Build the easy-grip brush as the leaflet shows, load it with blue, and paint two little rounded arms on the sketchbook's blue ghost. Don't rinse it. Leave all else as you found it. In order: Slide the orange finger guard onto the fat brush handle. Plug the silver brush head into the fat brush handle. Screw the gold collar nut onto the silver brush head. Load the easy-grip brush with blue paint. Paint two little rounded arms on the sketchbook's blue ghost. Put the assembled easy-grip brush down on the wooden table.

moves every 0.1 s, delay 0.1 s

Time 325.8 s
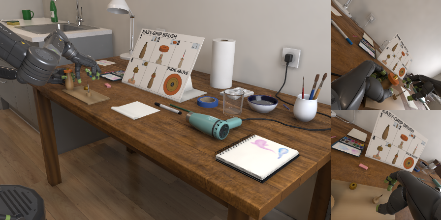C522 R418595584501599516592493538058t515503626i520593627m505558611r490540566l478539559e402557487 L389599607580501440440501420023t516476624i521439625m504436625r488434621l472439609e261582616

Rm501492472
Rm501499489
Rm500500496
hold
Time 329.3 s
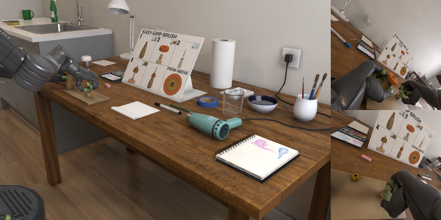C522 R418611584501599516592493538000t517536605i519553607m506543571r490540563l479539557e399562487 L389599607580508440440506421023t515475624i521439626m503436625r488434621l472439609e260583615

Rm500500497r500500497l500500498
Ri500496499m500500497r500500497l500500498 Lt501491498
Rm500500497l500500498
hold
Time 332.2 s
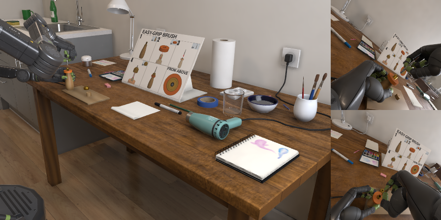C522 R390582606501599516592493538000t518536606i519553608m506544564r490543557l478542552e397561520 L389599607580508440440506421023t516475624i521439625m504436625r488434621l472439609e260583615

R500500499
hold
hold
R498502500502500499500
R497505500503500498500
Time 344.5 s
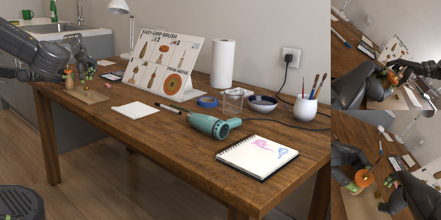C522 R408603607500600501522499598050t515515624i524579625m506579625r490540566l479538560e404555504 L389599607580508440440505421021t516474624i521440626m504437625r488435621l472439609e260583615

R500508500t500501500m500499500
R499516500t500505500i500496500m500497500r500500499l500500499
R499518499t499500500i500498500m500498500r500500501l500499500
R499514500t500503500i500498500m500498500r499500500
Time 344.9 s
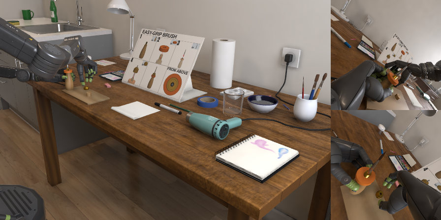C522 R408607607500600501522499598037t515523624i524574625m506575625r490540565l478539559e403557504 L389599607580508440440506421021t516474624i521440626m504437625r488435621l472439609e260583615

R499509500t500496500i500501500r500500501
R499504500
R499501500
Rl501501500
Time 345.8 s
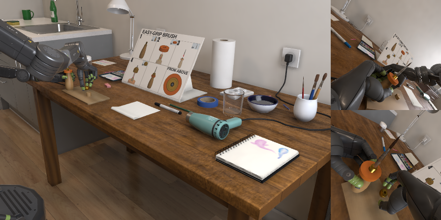C522 R408611607500600501521499598040t515519624i524574625m506574625r490540566l479539559e402558505 L389599607580508440440505421021t516474624i521440626m504438625r488435621l472439609e260583615

R500500500500501500500t500506500i500493500m500493500
Rt500510500i500488500m500489500
Rt500510500m500489500
Rt500505499i500498499m500498499r501500499
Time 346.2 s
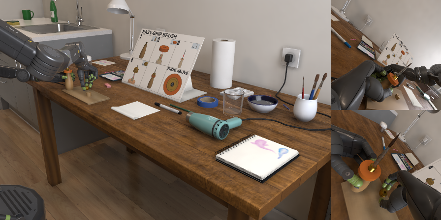C522 R408612607500600501521499598022t515528624i524565626m506565625r489540566l479539559e402558505 L389599607580508440440505421021t515475625i521440626m504438625r488435621l472439609e260583615

Rt501510497i499496498m500498498r501500497l500500498
Rt501515495i499493497m500496497
Rt501513496m500495498r500500497l501500497
Ri499491498m500494499r500500497
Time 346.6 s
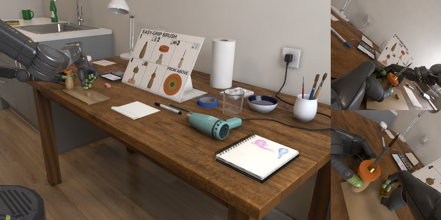C522 R408612607500600501521499598018t515531623i524565625m506564624r490540564l479539558e402558505 L389599607580508440440505421021t515475625i521440626m504438625r488435621l472439609e260583615

R499498500t501512497l501500498 Lt499471490r500502500
R499497500t501513496i498491498m500494498r500500497l500500498
R500494500t501514496m500493498l500500498
R500492500r499500497l500500498e504495500
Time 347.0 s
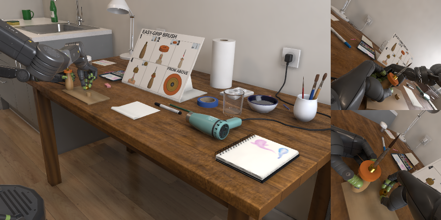C522 R408611607500600501521499598018t515531624i524564625m506563625r491540561l479540555e402558505 L389599607580508440440505421021t515475625i521440626m504438625r488435621l472439609e260583615

R500487500e505493500
R499482500i499491497r500501498l500501498e506493500
R501470500499501500500
R503458499
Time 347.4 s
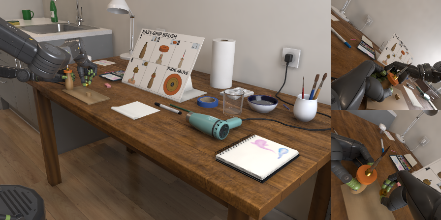C522 R408607607500600501521499598017t515531624i524564625m506563625r490540558l479540553e404556504 L389599607580508440440505421021t515475625i521440626m504438625r488435621l472439609e260583615

R504452499500502500500t502514496i498492498m500495497r499501499l500501499
R503452499500502500500t501510497i498494498m500496498
R500454500500502500500r500501499l500501499
R495455500500503500500r500502499
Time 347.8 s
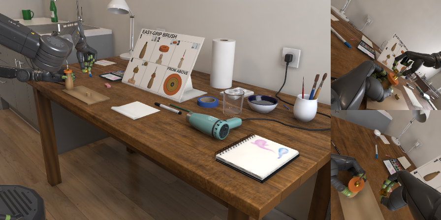C522 R410588607500600500523500597018t516531624i524564625m506563624r490541556l478541551e408550505 L389599607580508440440505421021t515475625i521440626m504438625r488435621l472439609e260583615

R484460499500503500500
R474467499500503500500i499494499
R463477499499502500500t501511497
R458486500499502500500t501513496i499492498m500495498e498498514
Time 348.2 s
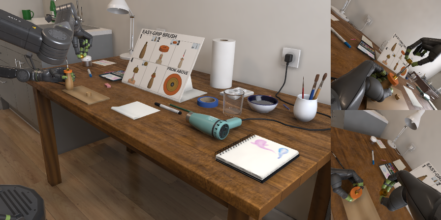C522 R404572606500600501527499596018t515530624i523564625m506563624r490543556l478542551e410545508 L389599607580508440440505421021t515475625i521440626m504438625r488435621l472439609e260583615

R461494500t501515496i499491497
R471498499m500494498
R484501499
hold
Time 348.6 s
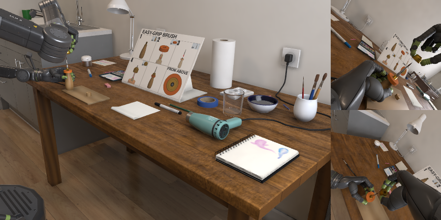C522 R388569606500600500529500596017t515531624i524563625m506563624r490543556l478542551e408545513 L389599607580508440440505421021t515475625i521440626m504438625r488435621l472439609e260583615

hold
hold
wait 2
R501500501
R503503501
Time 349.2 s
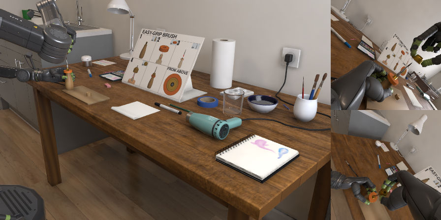C522 R388569606500600500529500596017t515531624i524563625m506563625r490543556l478542551e408546513 L389599607580508440440505421021t515475625i521440626m504438625r488435621l472439609e260583615

R502509501
R501513500
R500509500
hold
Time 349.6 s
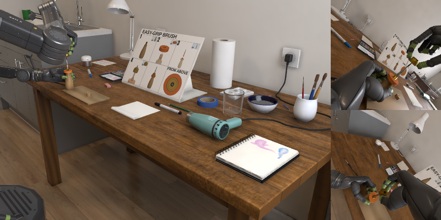C522 R389572607500600500529500596017t515531624i524563625m506563625r490543556l478542551e408547512 L389599607580508440440505421021t515475625i521440626m504438625r488435621l472439609e260583615

hold
R499502499
R498505498
R498509498
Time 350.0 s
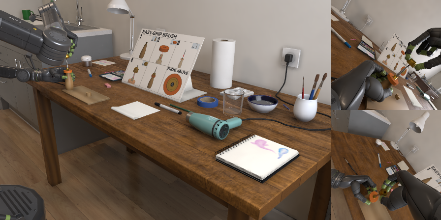C522 R389574607500600500529500596017t515531624i524563625m506563625r490543556l478542551e408548512 L389599607580508440440505421021t515475625i521440626m504438625r488435621l472439609e260583615

R498512499
R500513499
R500513499
R500511500
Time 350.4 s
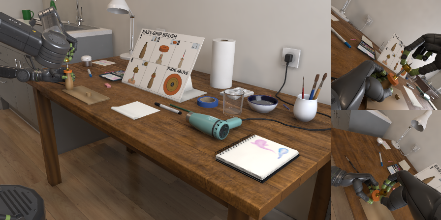C522 R388579606500600500529500596017t515531624i524563625m506563625r490543556l478542551e407550510 L389599607580508440440505421021t515475625i521440626m504438625r488435621l472439609e260583615

R500511500
R500509500
R499507500
hold
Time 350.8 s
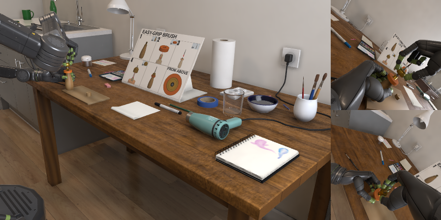C522 R388583606500600500529500596017t515531624i524563625m506563625r490543556l478542551e406552509 L389599607580508440440505421021t515475625i521440626m504438625r488435621l472439609e260583615

hold
Lt500471490r500503499
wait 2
R500501500
R500502500
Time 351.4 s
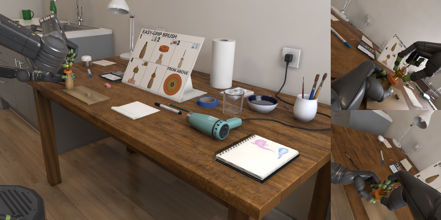C522 R388584606500600500529500596017t515531624i524563625m506563625r490543556l478542551e405552509 L389599607580508440440506421021t515475625i521440626m504438625r488435621l472439609e260583615

R500503500
R499503501
R499504500
R500503500
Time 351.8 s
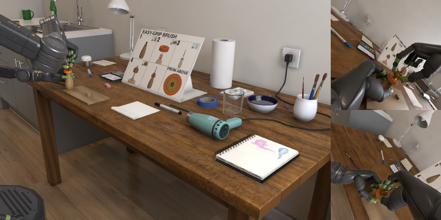C522 R388586606500600500529500596017t515531624i524563625m506563625r490543556l478542551e405553509 L389599607580508440440506421021t515475625i521440626m504438625r488435621l472439609e260583615

R500502500
R500501500
hold
hold
R499501499500522500500t502517495
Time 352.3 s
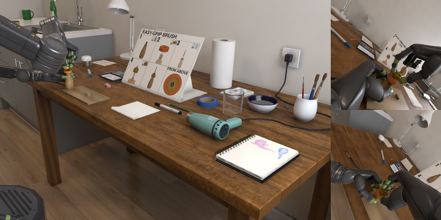C522 R388587606500600500529500596017t515531624i524563625m506563625r490543556l478542551e405553509 L389599607580508440440506421021t515475625i521440626m504438625r488435621l472439609e260583615

R499501500500544500500
R498501501500554499500m499493497e477519536
R498501501499553499500
R499501500499542499500
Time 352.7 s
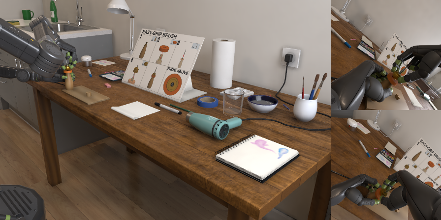C522 R388587607500600500577500564017t515531624i524563625m506562624r490543556l478542551e399559517 L388599607580508440440506421021t515475625i521440626m504438625r488435621l472439609e260583615

R499501500500531499500
R500501500500525499500e487503521
R499501501499523500500e502485521
R498501501499523500500e524451526
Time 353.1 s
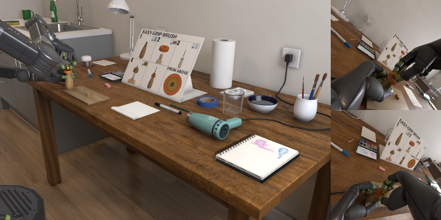C522 R388587607501600500597499524017t515531624i524563625m505562624r490543556l478542551e391562529 L388599607580508440440506421020t515475625i521440626m504438625r488435621l472439609e260583615

R499501501499530500500e529427534
R502502499499539500500e516427539
R502501499499546500500e499439541
R501501500499551500500e487454538
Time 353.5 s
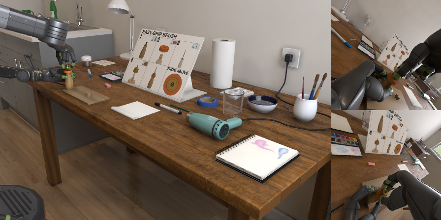C522 R388587607501600499595499469017t515531624i524563625m505563624r490543556l478542551e399532546 L389599607580508440440506421020t515474624i521440626m504438625r488435621l472439609e260583615

R500500500499543500500t502508498i499495499m500497499e485472528
R500500500500525500500t500501500i500500501m500499500
R501501499500511500500t500499500i500501500m500501500e496495506
R501501499500506500500t500499500i500501500m500502500
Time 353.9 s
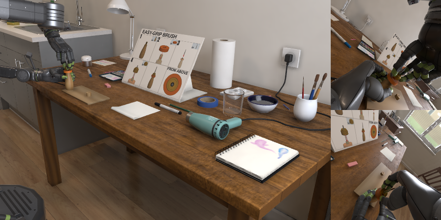C522 R388587607501600498575498434019t514530624i524564626m505563624r490543556l478542551e395525553 L389599608580508440439506421020t516474624i521440626m504438625r488435621l472439609e260583615

R500499500500492500500t500499500i500502500m500502500e502486501
R499499499500468500500t500498500i500503500m500503500e512476492
R499498498500449501500t501494500i500506499m500506500r500498504l500499503
R500500497500443501500i500505500r500499504e524477475
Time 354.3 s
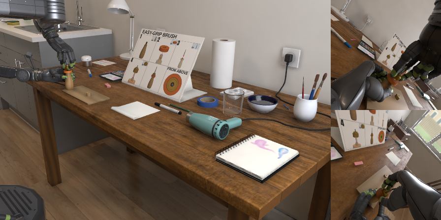C522 R388588607501600498594498466027t514527624i524568625m505568624r490542557l478541551e399517550 L388599608580508440439505421020t516474625i521440626m504438625r488435621l472439609e260583615

R501499497500443501500m501503501r500498507l501498506
R500499497500443501500t500498500l500500503
R500498498501443501500r500500503l500500503
R500498498501443501500r500500502l500500502
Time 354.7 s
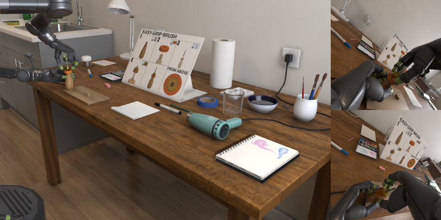C522 R388588607501600499593500538034t515523624i524572626m506571625r490540563l478540556e407511540 L389599607580508440440506421020t515474625i521440626m504438625r488435621l472439609e260583615

R501498498501443501500r500500502e519487455
R501499499501443501500
R501499500501449501500r500500501l500500501e508481472
R501499500501461501500
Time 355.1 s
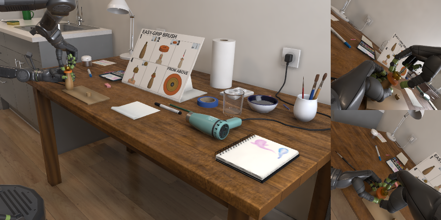C522 R388588606500600500535500594034t515523624i524572626m506571625r490541565l478540558e415506522 L389599607580508440440506421020t515474625i521440626m504438625r488435621l472439609e260583615

R501498501500469501500
R500500501500471501500l501499501
R500498501500474501500
R502498501501480500500e491477513 Lt501472490m500510496
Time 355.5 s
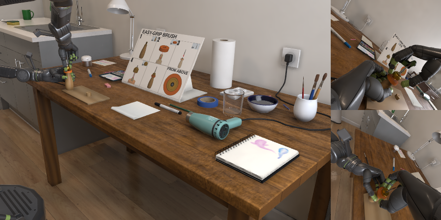C522 R388588606499600499489501599034t515523624i524572626m506571625r490541566l479539559e414496521 L389599607580508440440506421020t515474625i521440626m504438625r488435621l472439609e260582615

R502497502501484500500
R500499500500485500500
R500499499500485500500
R500500499500484500500e509537484
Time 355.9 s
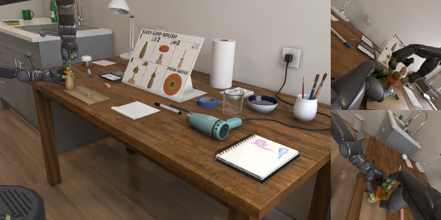C522 R389587606500600500466500594034t515523624i524572626m506571625r490541566l479539560e414495522 L389599607580508440440506421020t516474624i521440626m504438625r488435621l472439609e260583615

R499499500500484501500
R500499500500481500500e503535492
R500499501501470500500e499544499
R500500500500459500500e493549511
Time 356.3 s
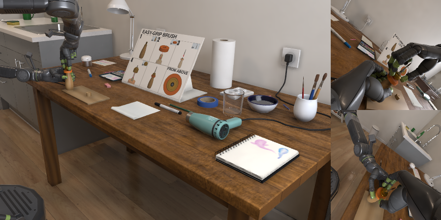C522 R389587606500600500442500582034t515523624i524572626m506571625r490541566l479539560e416509517 L389599607580508440440506421020t516474624i521440626m504438625r488435621l472439609e260583615

R500500500500450501500
R499499501500446501500
R498498502500460501500
R498498501500481500500
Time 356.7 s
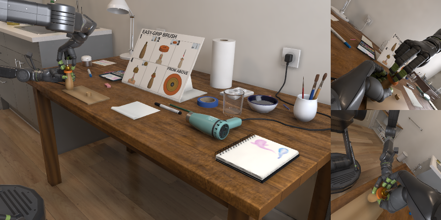C522 R389588607498600499402498522034t515523624i524572626m506571625r490541566l479539560e410525531 L389599608580508440440506421020t516474624i521440626m504438625r488435621l472439609e260583615

hold
hold
hold
hold
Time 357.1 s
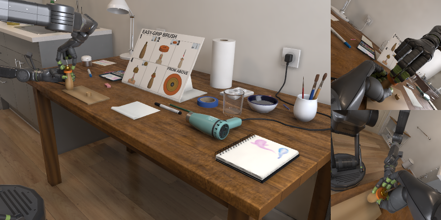C522 R389587606498600499401498517034t515523624i524572626m506571625r490541566l479539560e410525532 L389599607580508440440506421020t516474624i521440626m504438625r488435621l472439609e260583615

hold
R500500500
hold
hold
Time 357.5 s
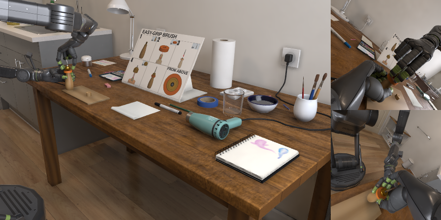C522 R389588607498600499402498517034t515523624i524572626m506571625r490541566l479539560e409525532 L389599607580508440440506421020t516474624i521440626m504438625r488435621l472439609e260583615

hold
R499497500500501500500t500504500i500495500m500496500
R498495500500503500500t500509500i500494500m500495500
R498496500500504500500t500509500i500494500m500495500
R499498499500507499500t500504500i500493500m500495500e504495493
R499499499500524499500t500499500i500497500m500497500
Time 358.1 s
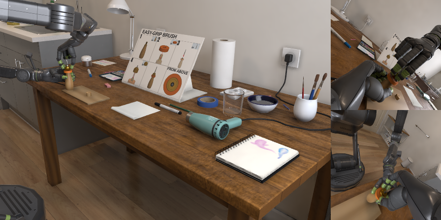C522 R389587607498600499402498521022t515529624i524566626m506566625r490541566l479539560e410525532 L389599607580508440440506421020t516474624i521440626m504438625r488435621l472439609e260583615

R500499499500542498500t501506498i499496499m500498499l500500499
R500499498500547499500t502515495i498494497m500495497r500500497l500500497e515485463
R500498499501544499500t502519494i498492497m500493497l501500497e511475473
R499498500501540499500t502517495r500500497
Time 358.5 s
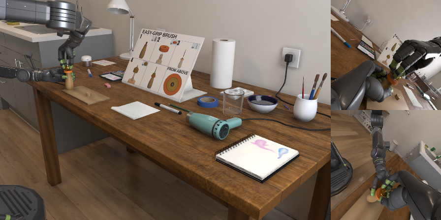C522 R389587607500600498423501564018t515531624i524564626m506563625r490541565l479539558e415521520 L389599607580508440440506421020t516474624i521440626m504438625r488435621l472439609e260583615

R499498500501534499500i499491497m499492497r500500497l501501498
R499498500501529500500l500500498e502473497
R499498499500527500500t503516495r500500497l500500498
R499498499499528499500l500500498
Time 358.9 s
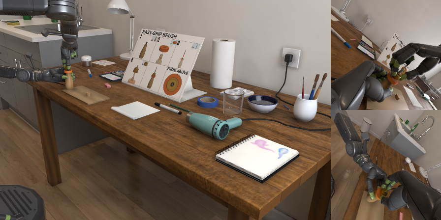C522 R389587607501600499463501593017t514532624i524563625m506563625r490540561l479540555e417510515 L389599608580508440440506421020t516474624i521440626m503438625r488435621l472439609e260583615

R498498500500530499500r500501497l500501498 Lt499473491i499517494
R498499500500531499500
R499499500500532499500e499512505
R500498501500538499500r499501498l500501498
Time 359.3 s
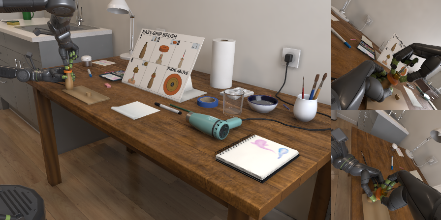C522 R388587607501600498504502600017t515532624i524563625m506563625r490541558l479540553e417508516 L389599607580508440439506421020t516474624i521440626m504438625r488435621l472439609e260583615

R500498501500547498500
R499498501500554498500e488515535
R499498501500557498500
R500498501500556498500e478513546
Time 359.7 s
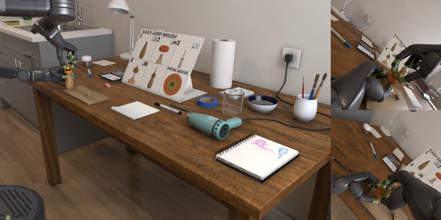C522 R389587607501600497570501571017t515532624i525563625m506563625r490542556l478541551e412516529 L389599607580508440440506421020t516474624i521440626m503438625r488435621l472439609e260583615

R499498500499556498500
R500498500499556498500
R499499500499557498500e472507540
R500499499498556498500e472491539
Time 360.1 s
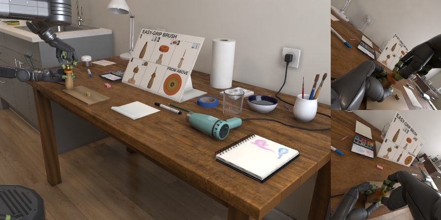C522 R389587607500600497600500509017t515532624i524563625m506563625r490542556l478541551e405521542 L389599608580508440440505421020t516474624i521440626m503438625r488435621l472439609e260583615

R500499499498555498500m500493497r500501500e472483536
R500499499499544499500t501508498i499496499m500497499e479486525
R500498499499525499500t500499500i500501500m500501500r500499500
R500499498499510500500r500499500
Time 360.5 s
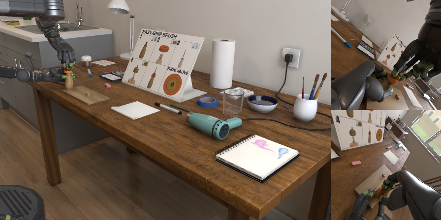C522 R389587608500600495580497440017t514531624i524563625m506563625r490542556l478541551e395517555 L389599608580508440440505421020t516474624i521440626m503438625r488435621l472439609e261583615

R500499498500505500500t501499500i500502500m500502500e497496504
R500499499500489501500t501499500i500502500m500502500e502485500
R500498500500465501500t501497500i500503500m500503500
R500499499500449502500t500494500i500505500m500505500r500499502l500499503
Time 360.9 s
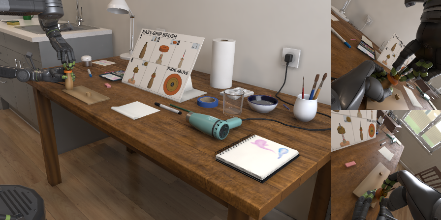C522 R389587607500600495577497437022t514529624i525565625m506565625r490541556l478541551e394514557 L389599607580508440439506421020t516474624i521440626m503438625r488435621l472439609e260583615

R500499498500444502500t500495500m500505500r500499506
R500499498501442502500i499503500r500499505l501498506
R500499499501443502500e525481464
R500499499500443502500m501501500r500500502l500500503
